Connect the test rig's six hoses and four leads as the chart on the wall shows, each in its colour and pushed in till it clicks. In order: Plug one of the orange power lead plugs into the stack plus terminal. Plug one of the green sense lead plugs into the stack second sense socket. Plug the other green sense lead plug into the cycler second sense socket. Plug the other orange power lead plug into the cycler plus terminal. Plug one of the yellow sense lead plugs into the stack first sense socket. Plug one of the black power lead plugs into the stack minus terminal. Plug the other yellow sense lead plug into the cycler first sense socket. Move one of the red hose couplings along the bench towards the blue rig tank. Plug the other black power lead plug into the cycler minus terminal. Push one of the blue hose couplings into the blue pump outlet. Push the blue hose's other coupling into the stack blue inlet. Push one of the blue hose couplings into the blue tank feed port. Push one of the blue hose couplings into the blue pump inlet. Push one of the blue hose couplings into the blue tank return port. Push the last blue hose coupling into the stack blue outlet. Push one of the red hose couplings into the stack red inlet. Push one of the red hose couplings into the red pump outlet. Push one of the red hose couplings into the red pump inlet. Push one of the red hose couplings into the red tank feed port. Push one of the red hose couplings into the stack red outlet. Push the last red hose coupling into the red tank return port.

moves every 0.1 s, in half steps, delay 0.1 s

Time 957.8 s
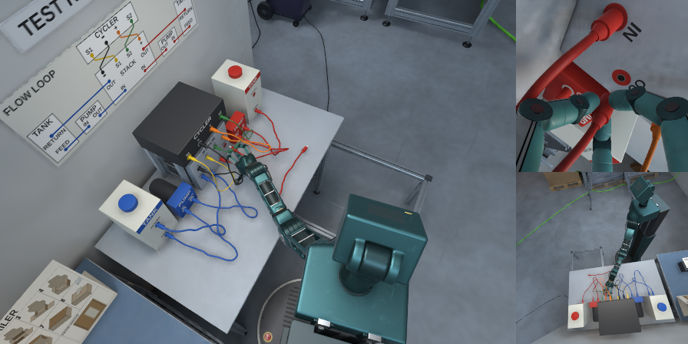C560 R455787443447521582477403509012t500488651i514508650m487507651e514768340

hold
Rt500509495
hold
hold
hold
hold
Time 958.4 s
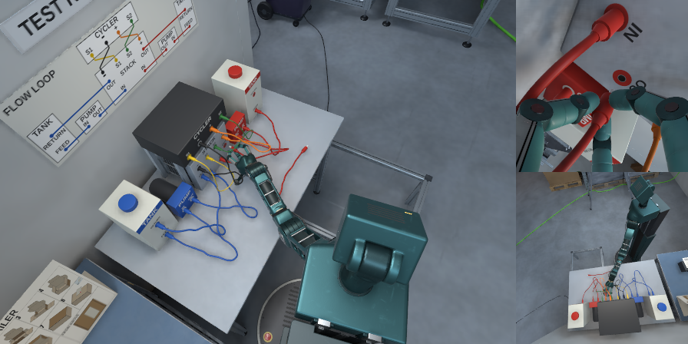C560 R455787443447521582477403510013t500488651i515508651m487508651e514768340

hold
hold
hold
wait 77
R497500501500498500500
R493500506499488502500
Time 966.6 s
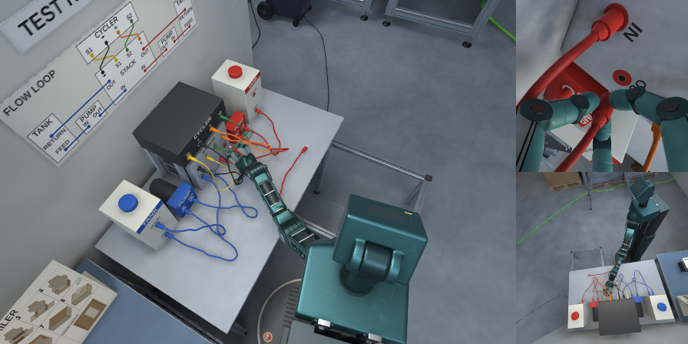C560 R455787443447521582477403510013t500488651i514508651m487508651e514768340

R489500513499478504500
R486500514499478504500
R485500512499484502500
R488500510
R489498507
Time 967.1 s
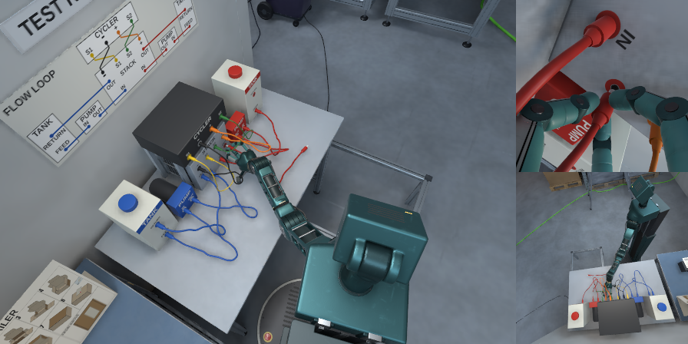C560 R451787445435520573478403507013t500488651i515508651m487508651e514764345

R488498504
R490500505
R492498505t500510495i489494494m513493493
Rt500511495i488493494m515492492
Rt500512494i486492493m516491491
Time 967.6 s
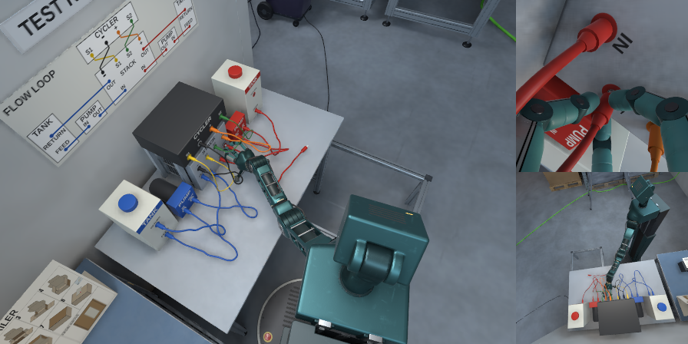C560 R449787446435520573478403507012t500488651i514508650m487508651e513762347

R497498503500498500500t500513493i485492492m517490490
hold
hold
R496500505501494503500t500516491i482490489m520488487
R496500505502488505500t500524485i473484480m530483477
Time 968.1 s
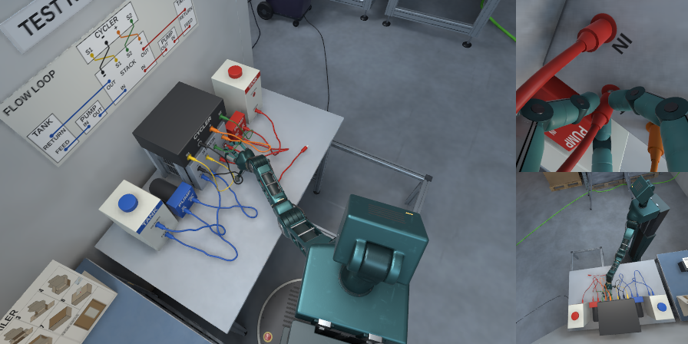C560 R449787446434520572478403507012t500488651i514508650m487507651e513762347

R496500505504486508500t500525484i472484479m531482476
R494498504502486507500
R489498507
R484498509502496501500t500525484i471484478m531482476
R479498509
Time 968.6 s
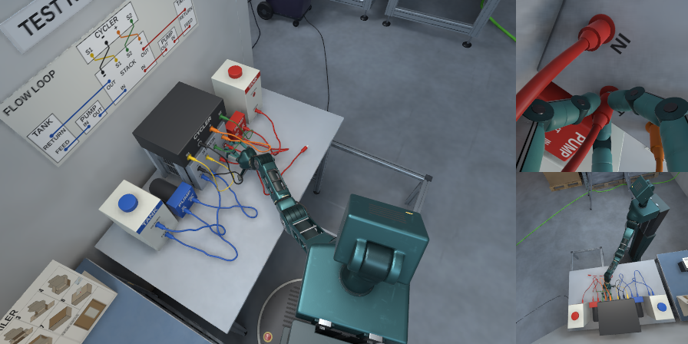C560 R449787447426516565482402504011t500489651i514508650m488507651e515760349

R477496511
R474498514
R471498515
R471498515
R477498511
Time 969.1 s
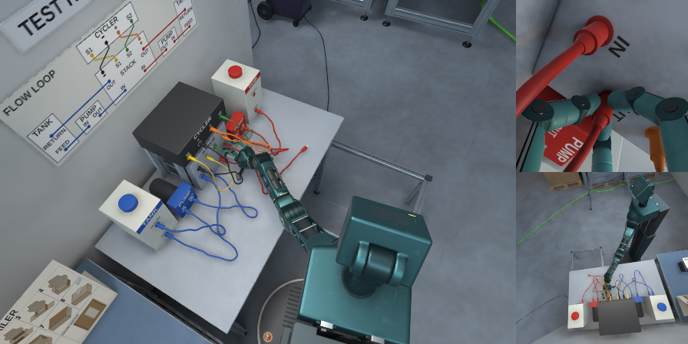C560 R447787448426516565482402503010t500489651i513508650m488507650e513757351

hold
hold
R486498508
R495498502
R502500501
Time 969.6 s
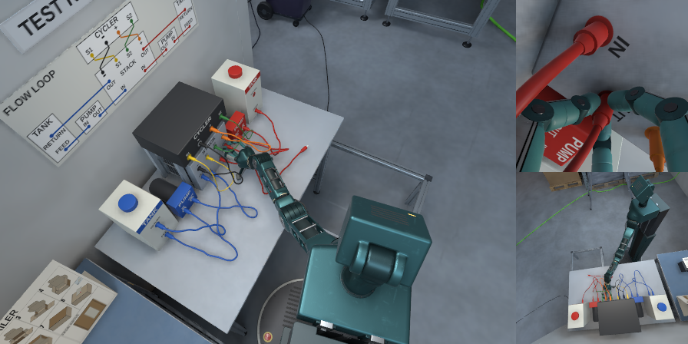C560 R447787448426516565482402503010t500489651i513508650m488507650e513757351

R506500496
R506500496
Rt500522486i474485481m528484479
R505500498t500524484i471484478m531482476
R507500498
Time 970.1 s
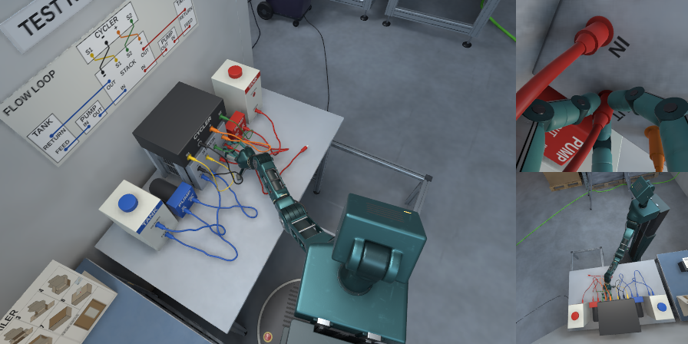C560 R447787447426516565482402503010t500489651i513508650m488507651e514759350

Rt500527481i469482474m534481471
R503500499t500529479i467481471m535480468
R500500500t500523485i473484480m529483478
Rt500508496i490494495m511494495
R500500500t500499500i501500500m500500501
Rt500499500m499501500
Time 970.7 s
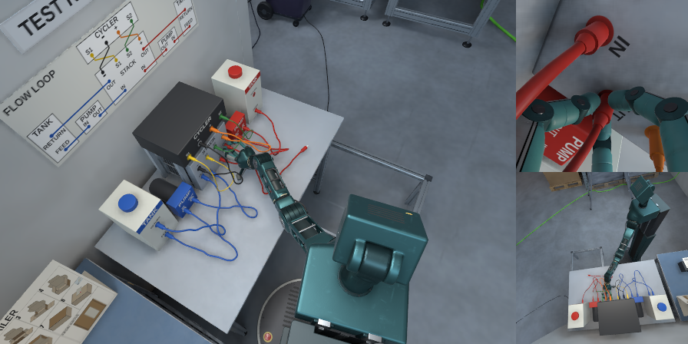C560 R447787447426516565482402503012t500489651i514508651m487507651e514759350

Rt500499500i501501500
Rt500498499i501501499m499501499
Rt500493500i504502500m496502500
Rt500491500i506504501m494503500
Rt500493501i506504502m495503501
Ri503502502m498501501
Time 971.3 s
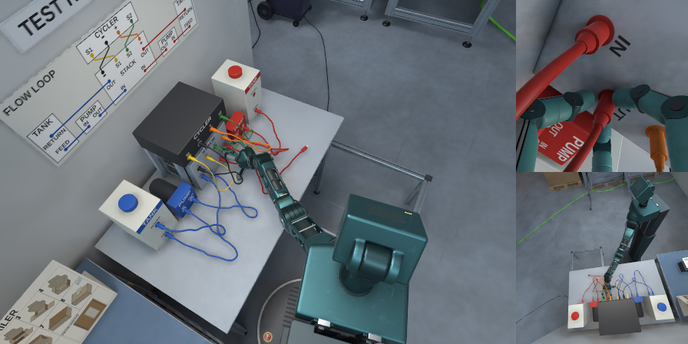C560 R448787448426516565482402503024t500481651i519511651m483510651e514759350

R501498496i499500501m499500501
R509496482
R519492466
R529488455
R534484449
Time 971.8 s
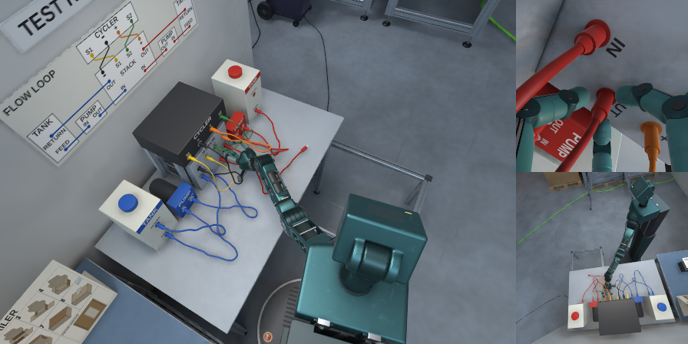C560 R449787444426516565482402503029t500478652i520512652m480511652e516763347

R540484444
R546482440t500499501
R555482437
R562484436499500502500
R567482435494506504500
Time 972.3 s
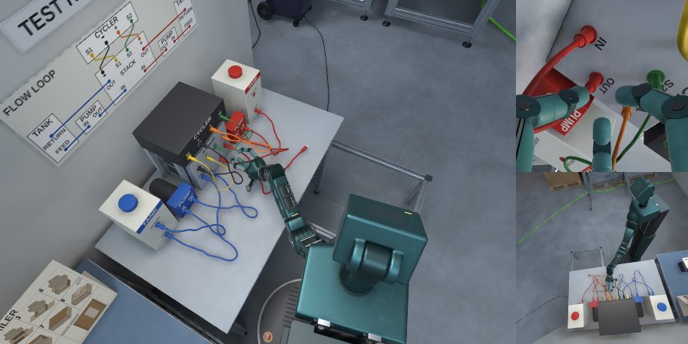C560 R461782429426516565482402503030t500477653i520512652m480511652e524775334

R570480438489512507500
R558478453478524513500
R545476472470536519500
R529476490465542525500
R522478499465544530500
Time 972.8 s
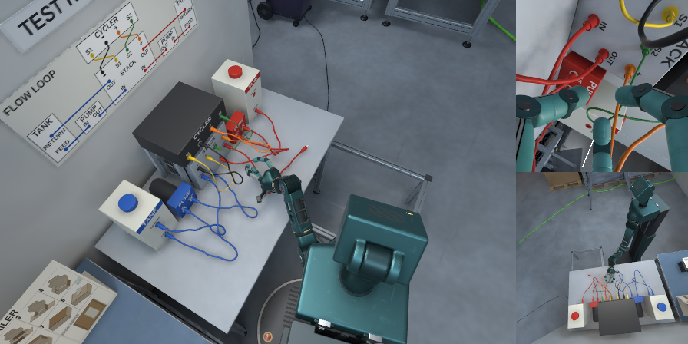C560 R477777416437521574492402520030t500477653i520512652m480511652e530782323

R516478502469544533500
R518478498472546536500
R519482494473546537500
R519486488472546534500
R516490480469546531500
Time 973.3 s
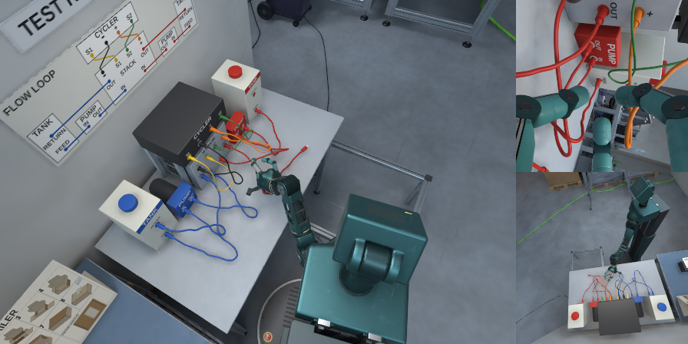C560 R483772415463529588534416542030t500477653i520512652m480511652e529781323

R513494475467546531500
R514498469465546530500
R513502464464546529500
R513504460465544532500
R513506460466542534500
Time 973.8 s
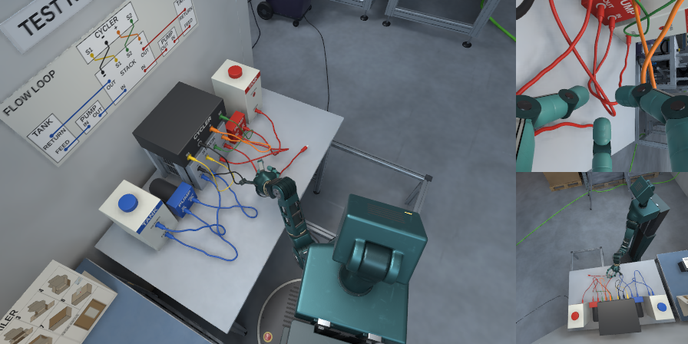C560 R488771408490549586571443541030t500477653i520512652m480511652e526780324

R515508459468540535500
R514506463470538534500
R511506470477530528500
R508504479487520519500
R504502489494510511500
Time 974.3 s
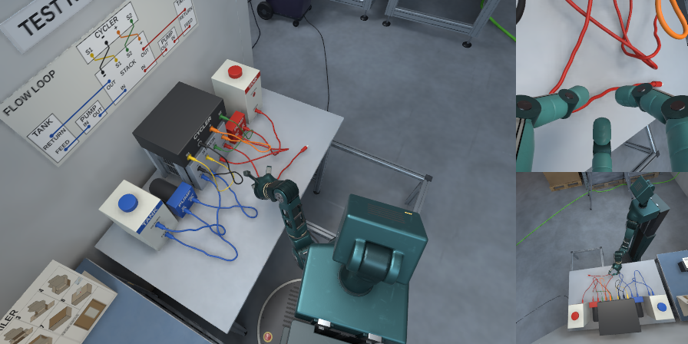C560 R491773398499570572595477523030t500477653i520512652m480511652e526781324

hold
R502500501
hold
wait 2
R500498500
R500488500e497490501
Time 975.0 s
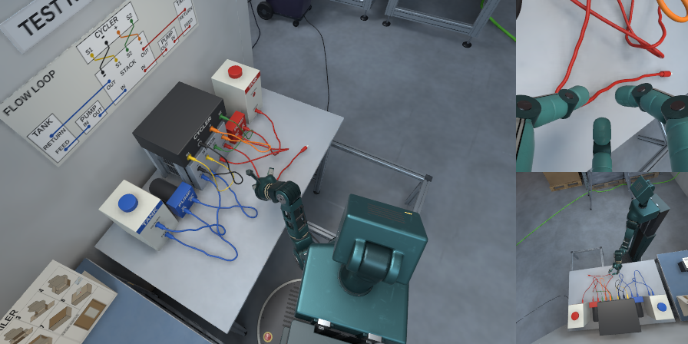C560 R492773396499572570596482519030t500477653i520512652m480511652e526781323

R500474500e497476501
R500462500e497462501
R500454500e497456503
R500448500e495452507
R500450500e496454505
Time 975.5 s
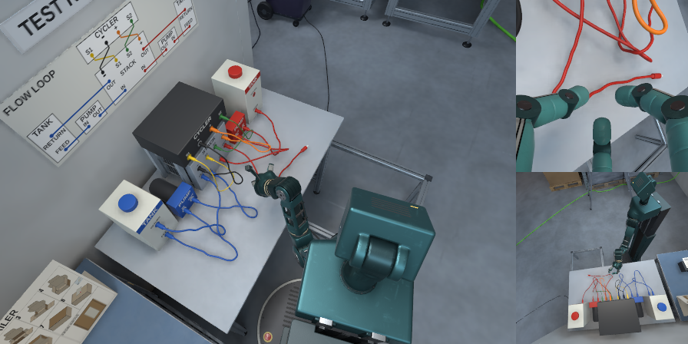C560 R492764396499572570596482519030t500477653i520512652m480511652e526774324

R500458500e497458501
R500462500e501460498
R500462500e501458498
R500458500e501458498
R500458500e500458500
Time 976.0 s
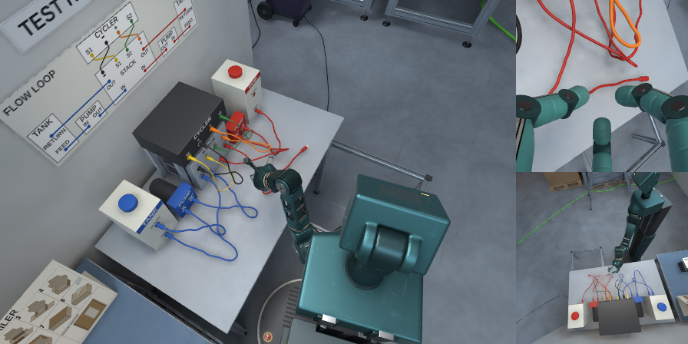C560 R492753396499572570596482519030t500477653i520512652m480511652e526763324

R500458500e500458500
R500456500e499456502
R500456500e499456502
R500458500e500458500
R501460498e500458500
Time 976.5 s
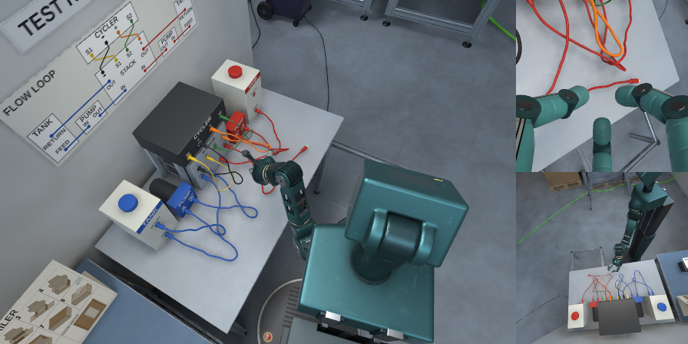C560 R492742396499572570596482519030t500477653i520512652m480511652e526752324

R500460500e501460498
R500468500e503462493
R500480500e504470489
hold
hold
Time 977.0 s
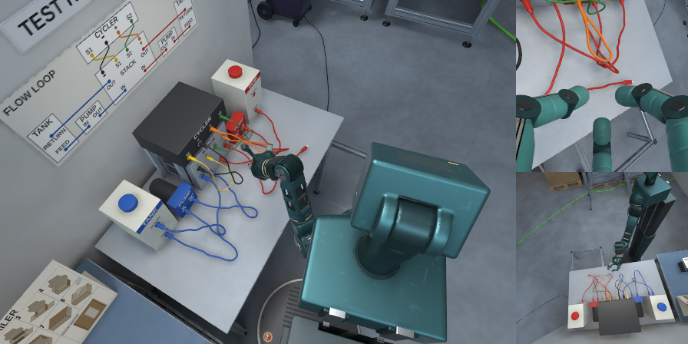C560 R492734396499572570596482519030t500477653i520512652m480511652e526742323

hold
hold
hold
B501500500
B507500500
B517500501
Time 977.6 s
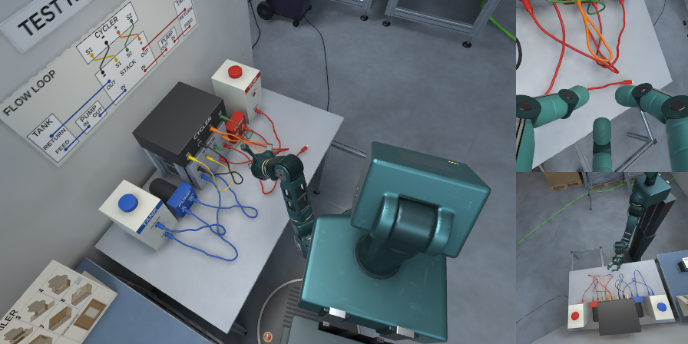C560 R492734396499572570596482519030t500477653i520512652m480511652e526741323

B529500501
B539500501
B548500501
B556500502
B562500502
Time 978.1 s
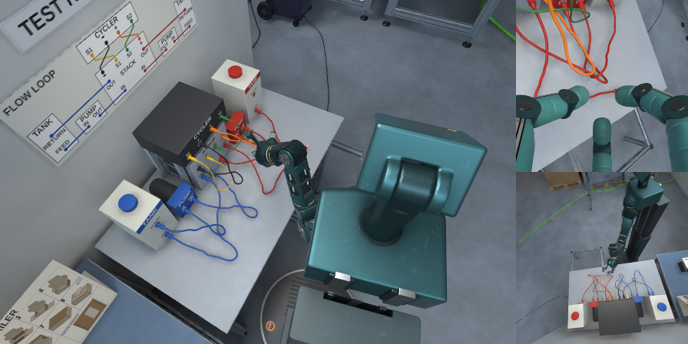C560 R496734411499572570596482520030t500477653i520512652m480511652e530741338

B567500502
B569500502
B570500503
R501500503 B568500503
B565500502
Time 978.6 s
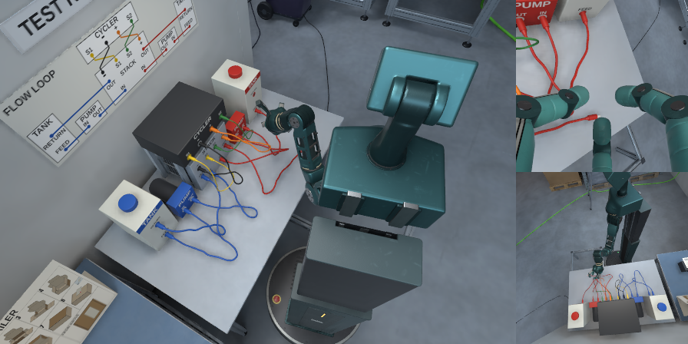C560 R504734445499572570596482520030t500477653i520512652m480511652e539741372

B560500502
B554500502
B545500502
B536500501
B525500501
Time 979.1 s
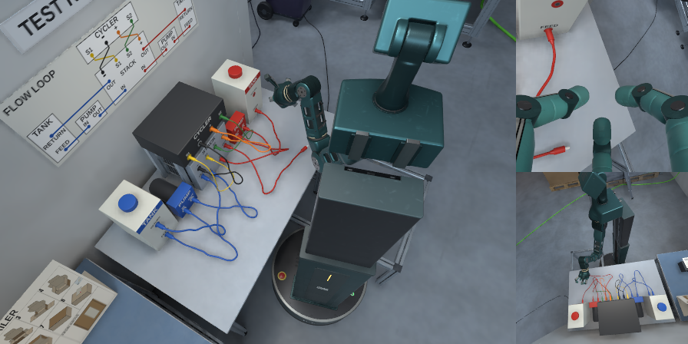C560 R511734475498572570596482521030t500477653i520512652m480511652e546741401

B515500500
hold
hold
hold
hold
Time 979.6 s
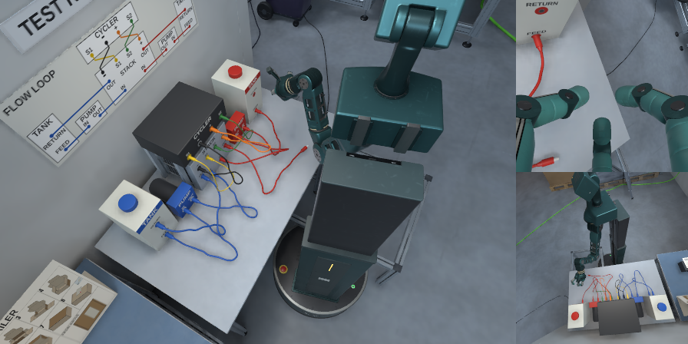C560 R512734481498572570596482521030t500477653i520512652m480511652e548741408

hold
hold
hold
hold
R506520489494506500500
